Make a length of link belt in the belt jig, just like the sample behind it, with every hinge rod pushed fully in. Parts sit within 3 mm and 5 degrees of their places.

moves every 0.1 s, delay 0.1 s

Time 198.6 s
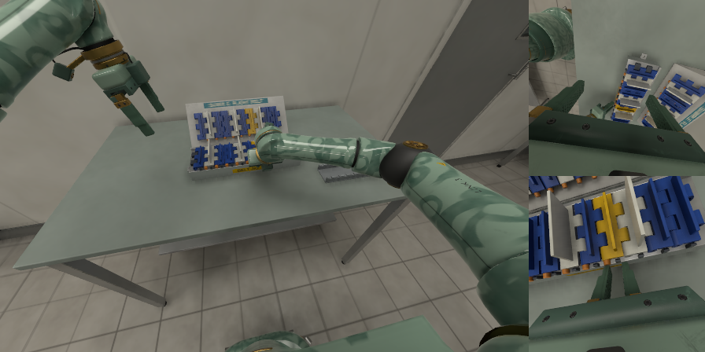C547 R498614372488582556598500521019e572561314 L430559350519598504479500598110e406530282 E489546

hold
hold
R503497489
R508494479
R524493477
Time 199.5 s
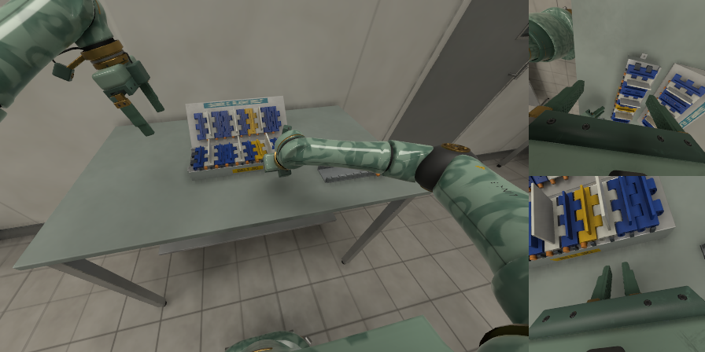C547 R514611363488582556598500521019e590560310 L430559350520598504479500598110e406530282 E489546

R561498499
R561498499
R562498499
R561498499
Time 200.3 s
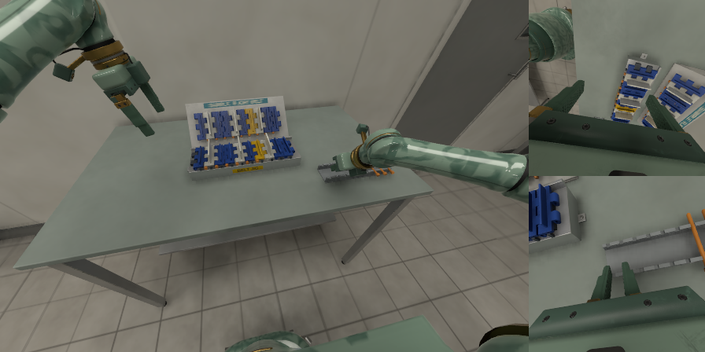C547 R568610363488582556598500522019e625551283 L430559351519598504479500598110e406530282 E489546

R561498499
R560497499
R556499500500501499500
R542506500
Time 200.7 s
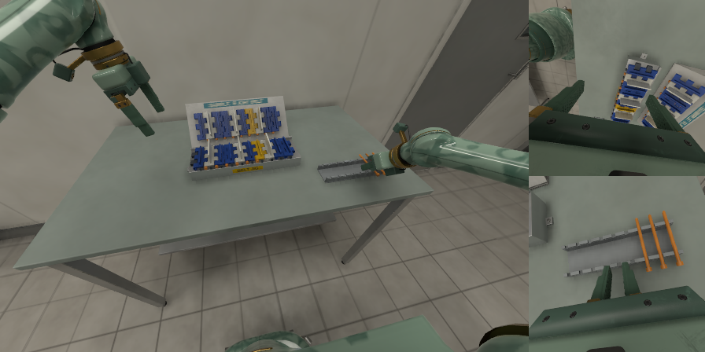C547 R594609363488582556598500521019e633546270 L430559351519598504479500598110e406530282 E489546

R525511499
R511508499
hold
R499500500
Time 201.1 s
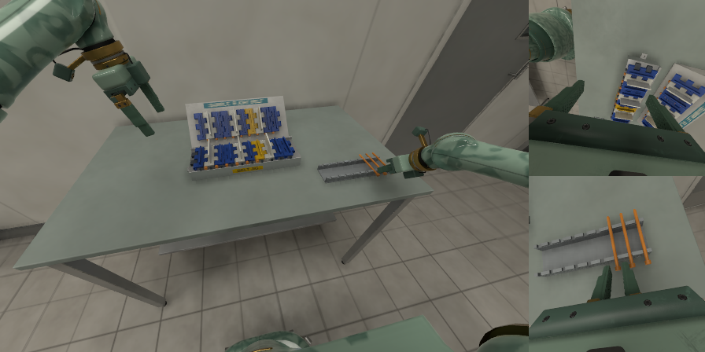C547 R607612363488582556598500521019e634545267 L430559351519598504479500598110e406530282 E489546

hold
hold
hold
R499505499
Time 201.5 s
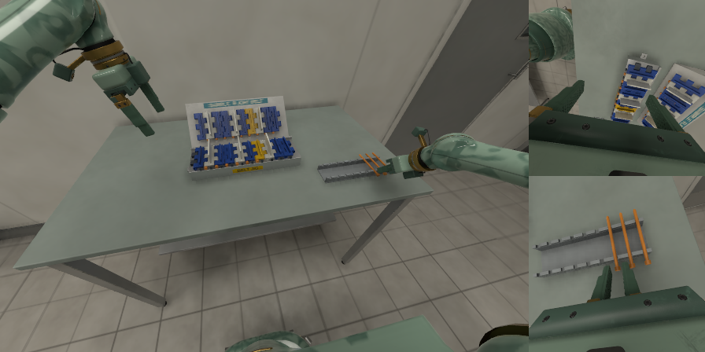C547 R607613363489582556598499521019e634546267 L430559351519598504479500598110e406530282 E489546

R499512499
R499514500499500501500
R500513500
R500512499500500500500
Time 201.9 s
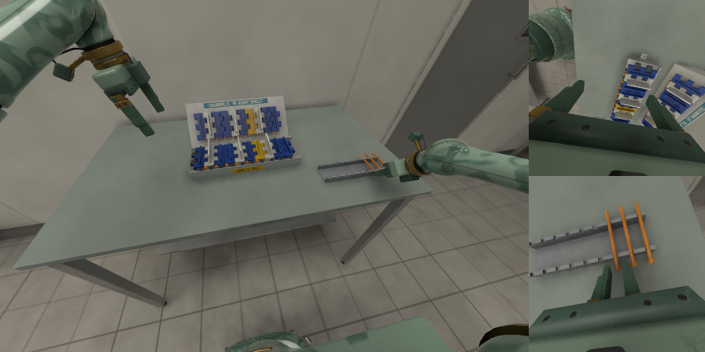C547 R607617363488583555598501521019e634547268 L430559351519598504479500598110e406530282 E489546

R500511499
R500507499
hold
hold
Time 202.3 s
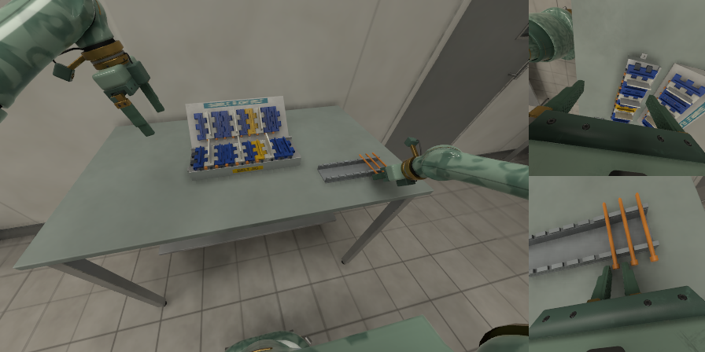C547 R607622363488583555598500521019e633548270 L430559351519598504479500598110e406530282 E489546

hold
R500499500500500500481
hold
hold
hold
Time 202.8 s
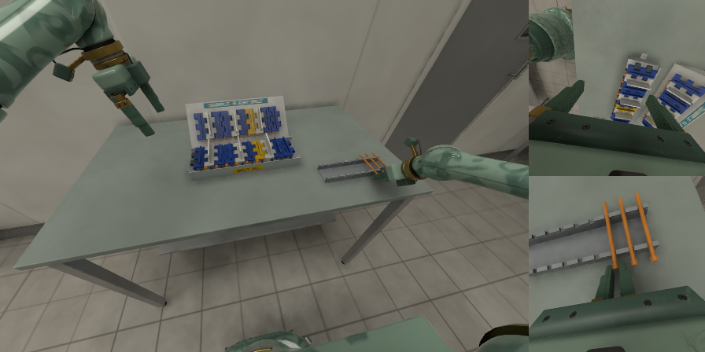C547 R607621363488583555598500521010e633548270 L430559351519598504479500598110e406530282 E489546

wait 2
R500489500
R497480499
R483482495
R466487493
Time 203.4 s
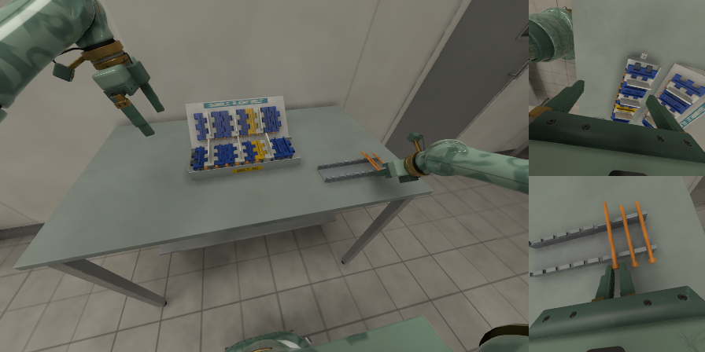C547 R605616363488583555598500521010e634547269 L430559351519598504479500598110e406530282 E489546

R453493491
R446498490
R445500489e491506519
R444500489e489506522
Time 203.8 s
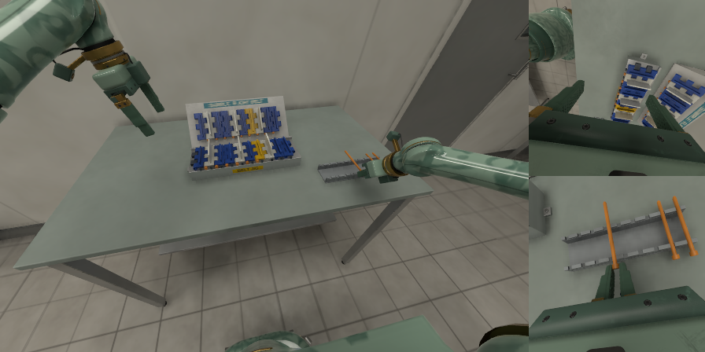C547 R584614359489583555598500521010e632548272 L430559351519598504479500598110e406530282 E489546

R444500489500499501500e486510524
R443501489e482510528
R444501489
R444500489
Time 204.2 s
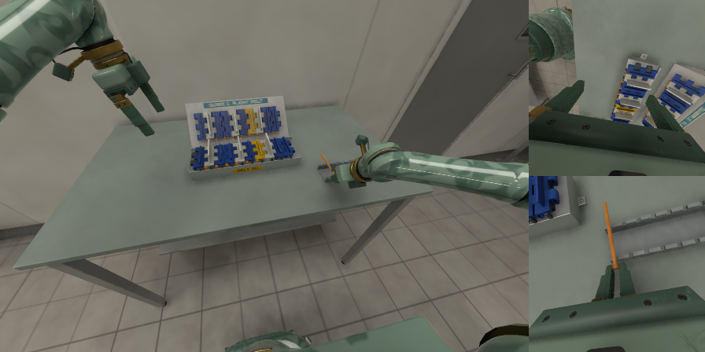C547 R560614354488582555598500521010e626552282 L430559350519598504479500598110e406530282 E489546

R444500488
R444500488501500500500
R444500489
R444500489
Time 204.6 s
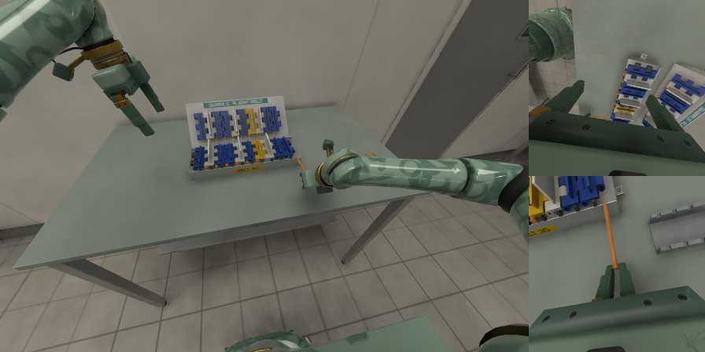C547 R535614349488582556598500521010e613558296 L430559350519598504479500598110e406530282 E489546

R452500490e460507525
R460500491500500501500
R469499493
R477499495
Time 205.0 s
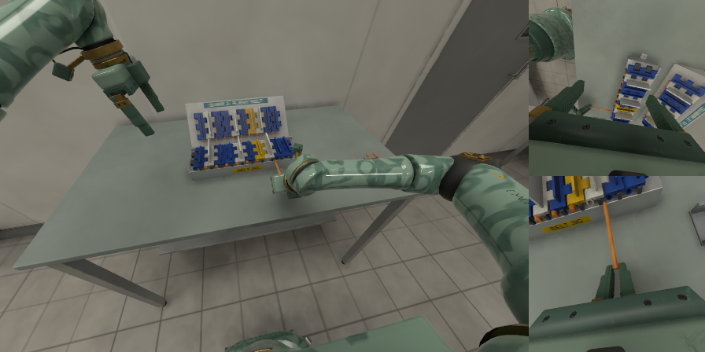C547 R515614345488582556598500521010e595562307 L430559350519598504479500598110e406530282 E489546

R488499497
hold
R500500499
hold
R500500500
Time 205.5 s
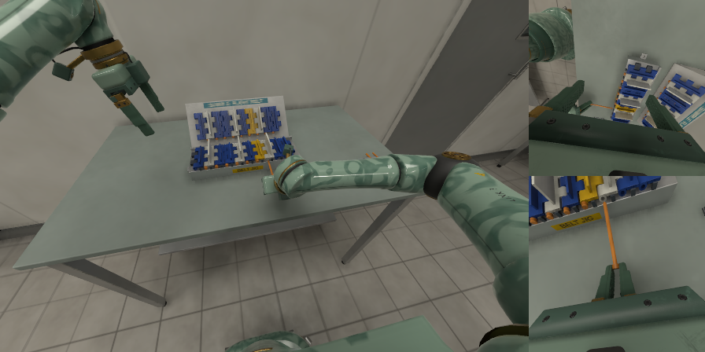C547 R511614344487582556598500521010e589563309 L430559350519598504479500598110e406530282 E489546

R499500503
R499500506499499500500
R499500507
R499499507
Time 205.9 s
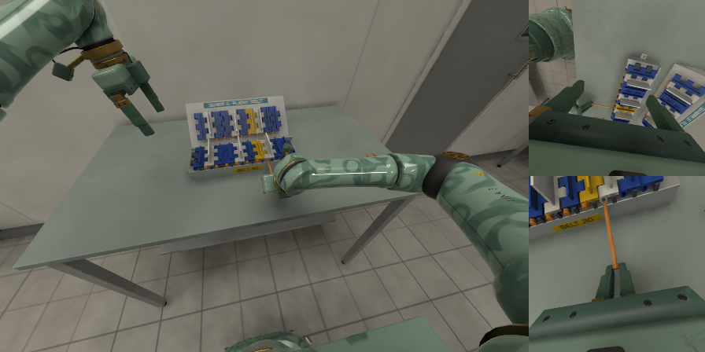C547 R510615346487582555598501522010e589563309 L430559350519598504479500598110e406530282 E489546

R498499508
R498499511
R497499514
R497499515
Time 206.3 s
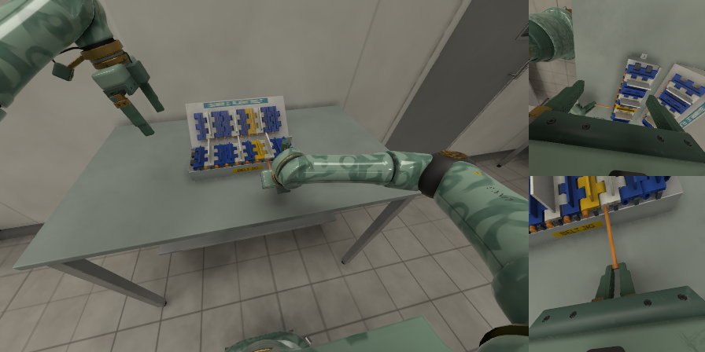C547 R510615350487582555598501522010e588563310 L430559350519598504479500598110e406530282 E489546

R497499516
R497499514
R498500508
hold
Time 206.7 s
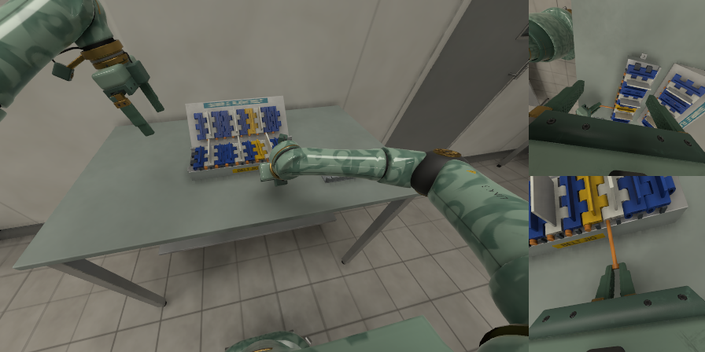C547 R508615357487582555598501522010e585563311 L430559350519598504479500598110e406530282 E489546

hold
hold
R499499506
R498498513
R496498517
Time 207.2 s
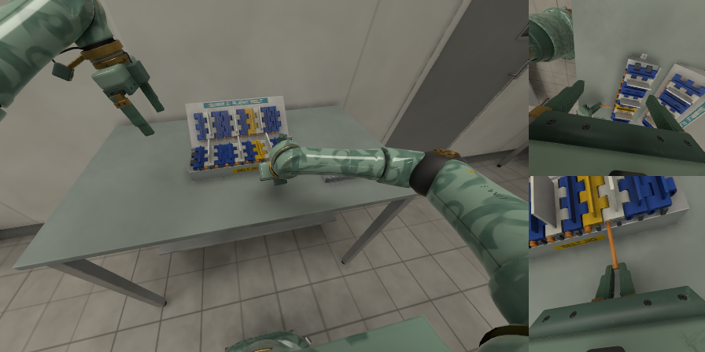C547 R508615358487582555598501522010e585563311 L430559350519598504479500598110e406530282 E489546

R496499518
R496499519
R496499518
R497499518e490495504
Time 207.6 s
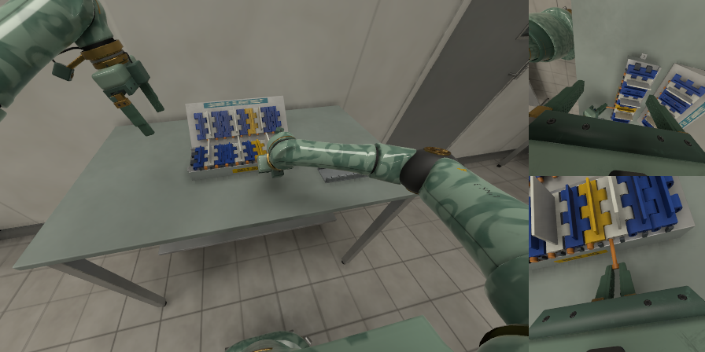C547 R506615366487583555598501522010e581563312 L430559350519598504479500598110e406530282 E489546

R497499516
R498499511
hold
hold
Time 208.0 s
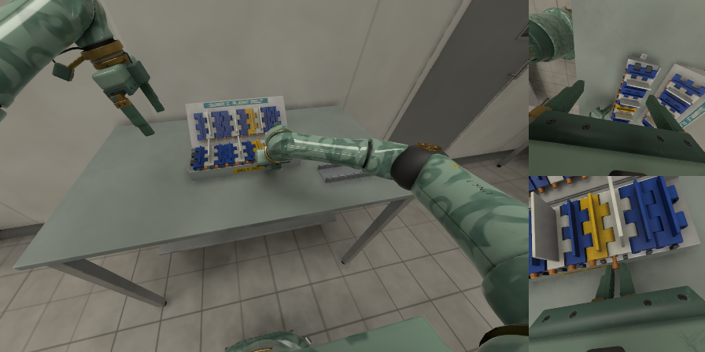C547 R504615373487583555598501522010e577562313 L430559350519598504479500598110e406530282 E489546

hold
R500499499500500499510
R500499499500500499509
hold
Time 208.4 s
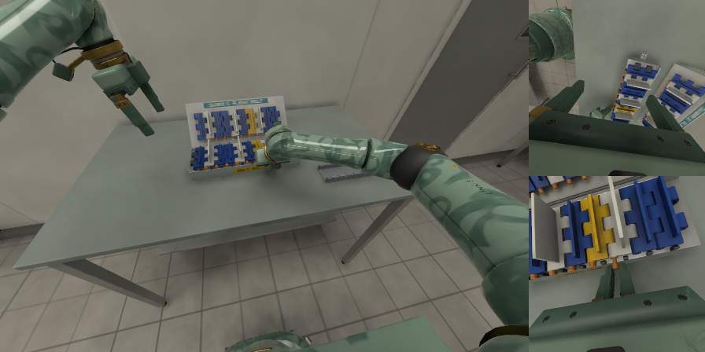C547 R504615373487583555598500522020e577561313 L430559350519598504479500598110e406530282 E489546

hold
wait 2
R502499492
R504498486
R509498491
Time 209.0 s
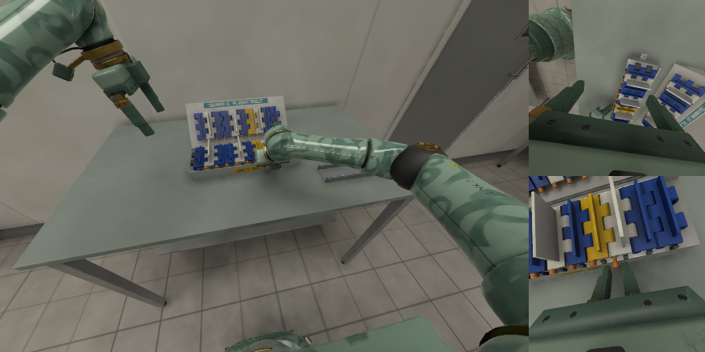C547 R505614372488583555598500522019e578561313 L430559350519598504479500598110e406530282 E489546

R512499500
R507500506
R502500509
R498499510
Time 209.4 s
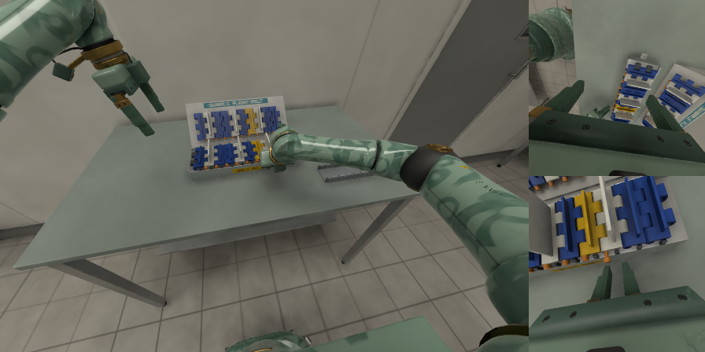C547 R508614371488583555598500522019e581561312 L430559350519598504479500598110e406530282 E489546

R498499510
hold
R500499501
hold
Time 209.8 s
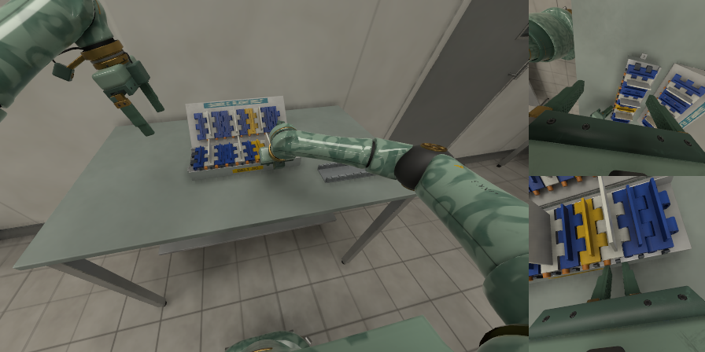C547 R508614375488583555598500522019e579561313 L430559350519598504479500598110e406530282 E489546

hold
R503497490
R508494480
R523494477
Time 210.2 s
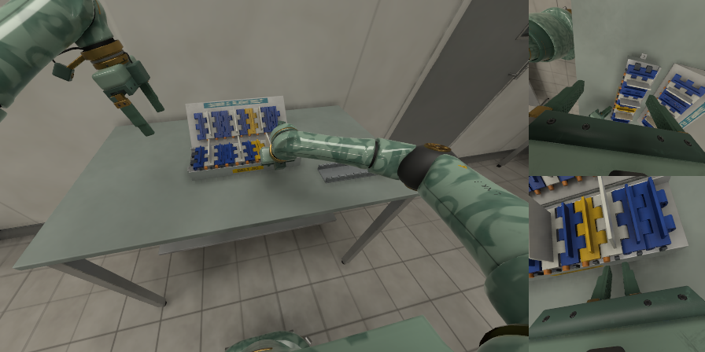C547 R509613372487583555598500522019e580561312 L430559350519598504479500598110e406530281 E489546

R539494480
R552496488
R559497495500500500500e549490476
R560497498e546488473
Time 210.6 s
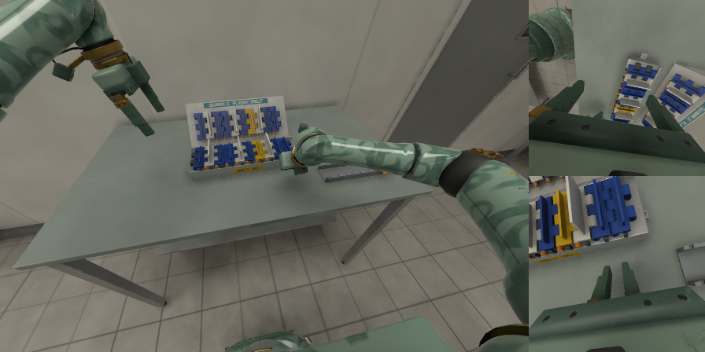C547 R523611365488582555598500522019e596560307 L430559350520598504479500598110e406530282 E489546

R561497499e543489470
R561498499e539489468
R560498499
R559497499
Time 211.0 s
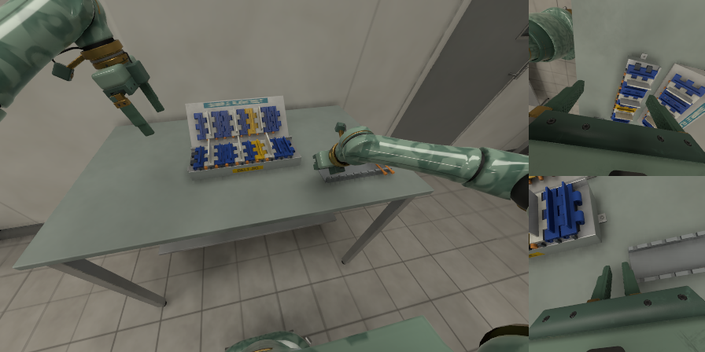C547 R553610365487582555598500522019e616555294 L430559350519598504479500598110e406530282 E489546

R560498499
R560498499
R560498499500501499500
R559497499
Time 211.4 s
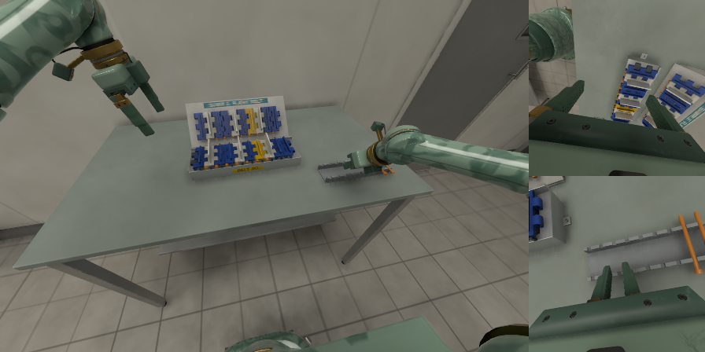C547 R579609365487583555598500522019e628550280 L430559350519598504479500598110e406530282 E489546

R559497499
R559498499
R556499499
R540505499
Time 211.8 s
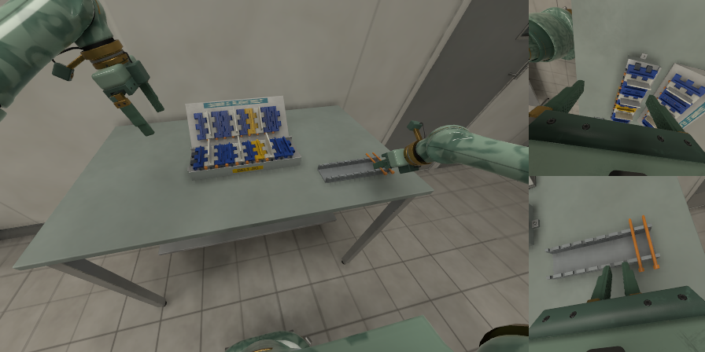C547 R605609365488583555598500521019e634546269 L430559350519598504479500598110e406530282 E489546

R524511499
R510509499
hold
hold
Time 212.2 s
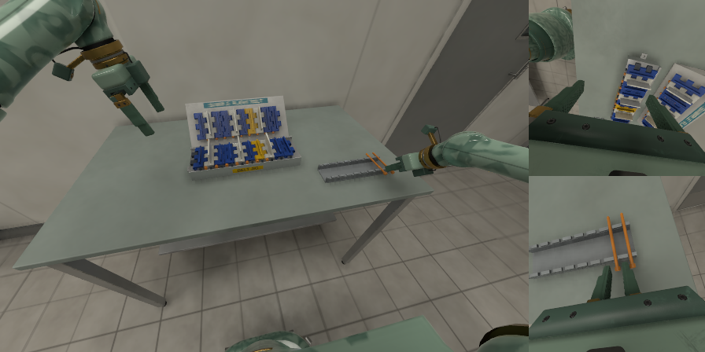C547 R614612365488583555598500522019e634545267 L430559350519598504479500598110e406530281 E489546

hold
hold
R499506500501501500500
R498512500
R498515500
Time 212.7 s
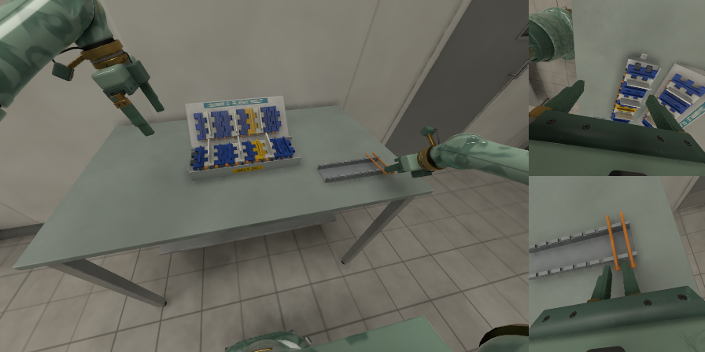C547 R614614365488582556598500521019e634546267 L430559350519598504479500598110e406530282 E489546

R500514500
R500513499
R499511499
R500506499
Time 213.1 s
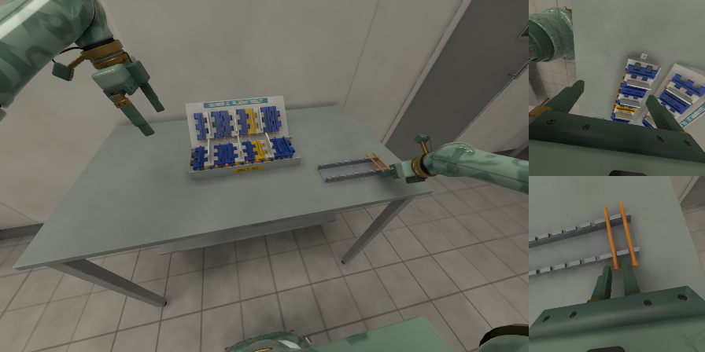C547 R614620365488582556598500521019e634547269 L430559350519598504479500598110e406530282 E489546

hold
hold
hold
R500499500500500500481
hold
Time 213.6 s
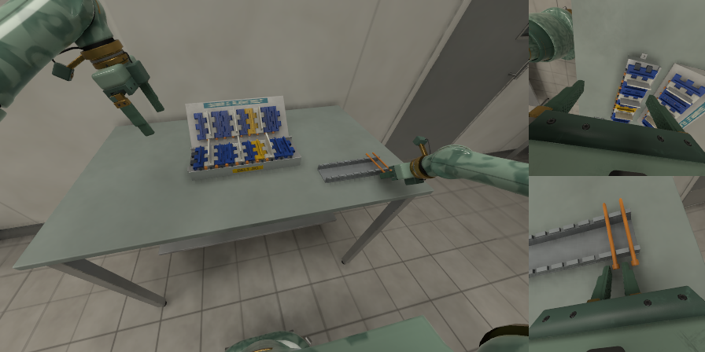C547 R614621365488582556598500521019e633548269 L430559350519598504479500598110e406530282 E489546

hold
hold
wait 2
R500490499
R497481499
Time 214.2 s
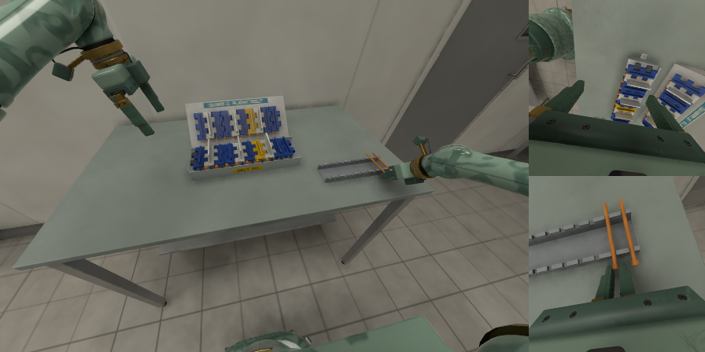C547 R614621365488582555598500521010e633548269 L430559350519598504479500598110e406530282 E489546

R483481496
R468487493
R456493492
R448498490500500501500
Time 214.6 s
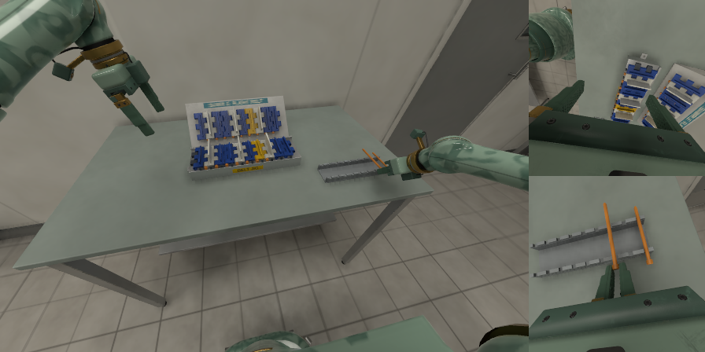C547 R604614363489582556598499520010e634546268 L430559350519598504479500598110e406530282 E489546

R444500489e494504514
R444500489
R445500490
R445501489
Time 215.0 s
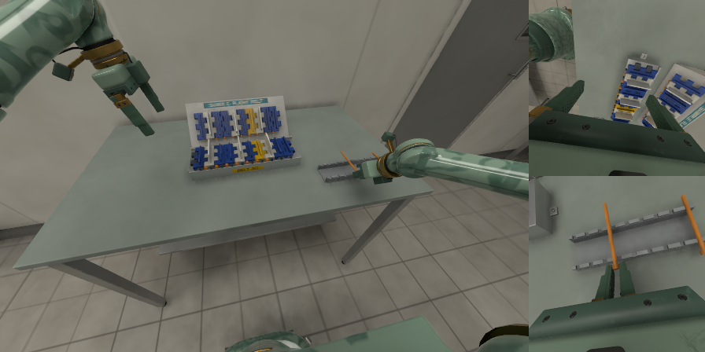C547 R580614358489582556598500520010e632548273 L430559350519598504479500598110e406530282 E489546

R444500489
R446500489500499501500
R446501489e476512530
R445501489e472511532
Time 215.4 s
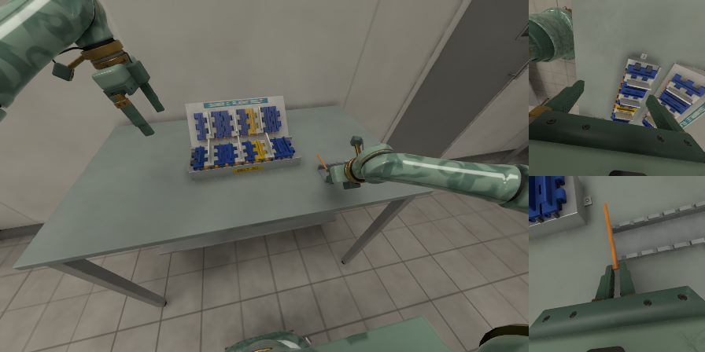C547 R556614354488582556598500521010e624554284 L430559350519598504479500598110e406530282 E489546

R445500490
R446500489
R453500490
R461500491
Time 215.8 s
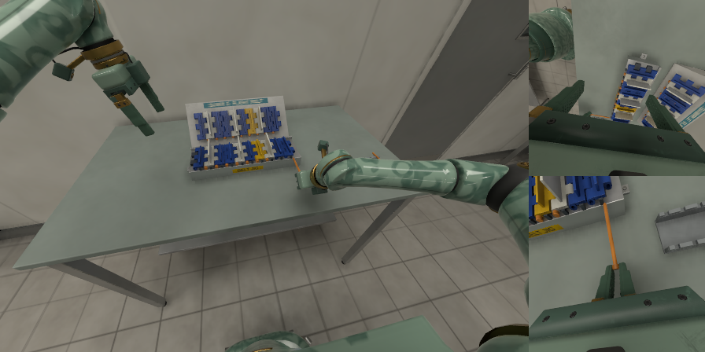C547 R532615349488582556598500521010e610560298 L430559350519598504479500598110e406530282 E489546

R470500493
R478499495
R489499497
hold
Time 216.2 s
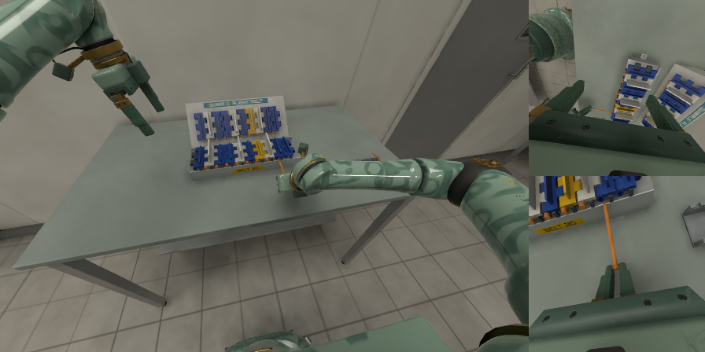C547 R520615346488582556598500521010e599564304 L430559350519598504479500598110e406530282 E489546

R499500499
hold
R500499500
R500499503499500500500
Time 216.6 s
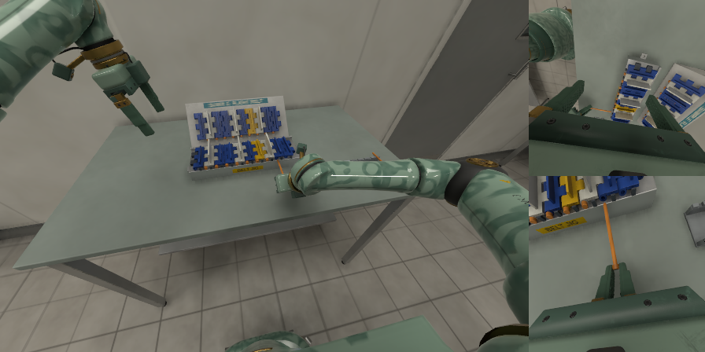C547 R520615346488582556598500521010e598564305 L430559350519598504479500598110e406530282 E489546

R499499506
R498499507
R498499507
R498500508
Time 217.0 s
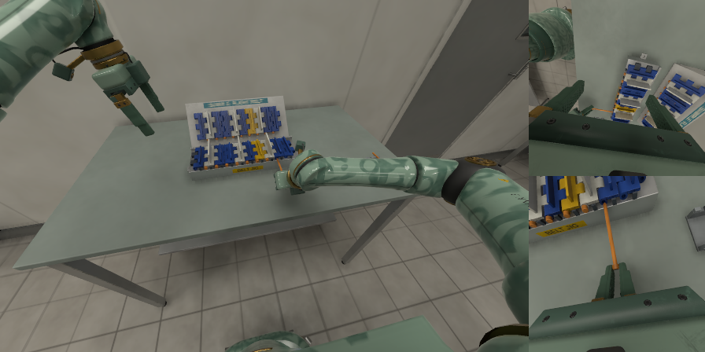C547 R519615349488582555598500521010e597564305 L430559350519598504479500598110e406530282 E489546

R498500511
R497499514e494496504
R497499515
R497499515
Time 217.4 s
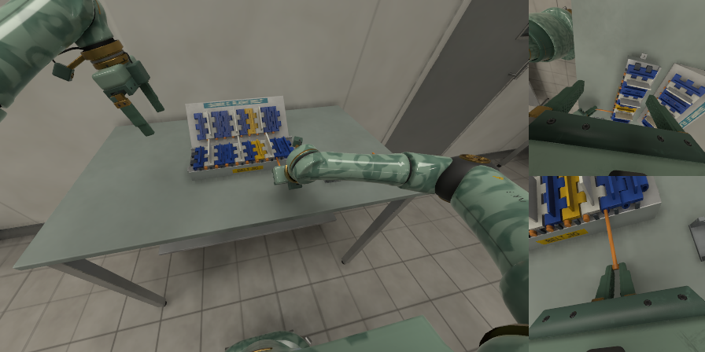C547 R518615355488582555598500521010e595563307 L430559350519598504479500598110e406530282 E489546

R497499515
R498499509
hold
hold
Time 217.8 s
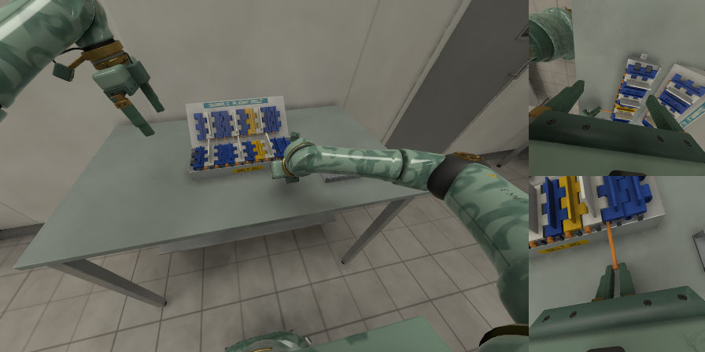C547 R517615359488582555598500521010e593563308 L430559350519598504479500598110e406530282 E489546

hold
R499499506
R498499513
R496499516
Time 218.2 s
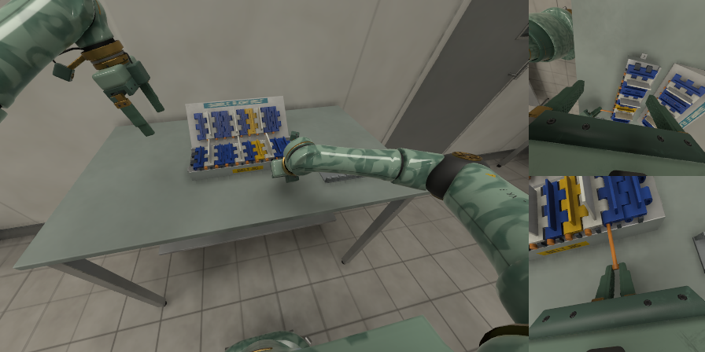C547 R517615361488582555598500521010e592563308 L430559351519598504479500598110e406530282 E489546

R496499518
R496498518
R496498518
R497499518501500500500
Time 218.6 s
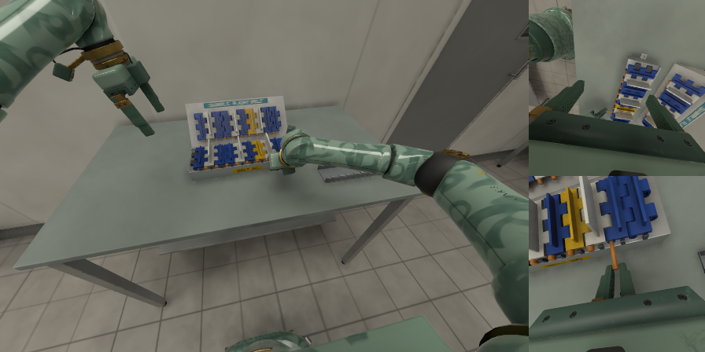C547 R515615369488583555598500521010e588563310 L430559350519598504479500598110e406530282 E489546

R497500516
R498499509
hold
R500499500
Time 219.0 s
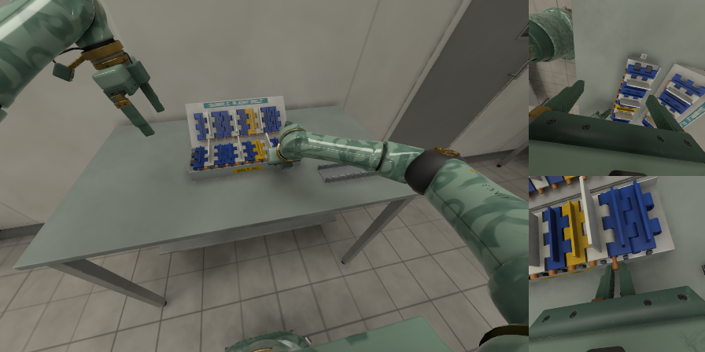C547 R514615375488582555598500521010e584563311 L430559350519598504479500598110e406530282 E489546

hold
R500499499500500500510
R500499499500500500509
hold
hold
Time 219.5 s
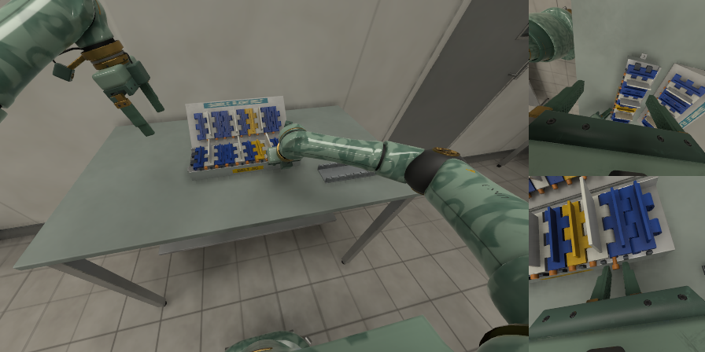C547 R514615375488582555598500521019e584563311 L430559350519598504479500598110e406530282 E489546

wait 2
R502499492
R504499486
R509499490
R512499499
